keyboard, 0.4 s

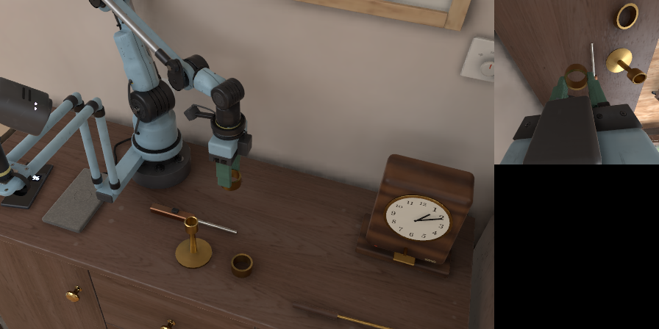R -21 807 804, 1 100 1, -34 1 -94, 40. Camera 946, 2 70 72, 100 -2 0

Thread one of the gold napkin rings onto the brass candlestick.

> a53 r9 s74 x10
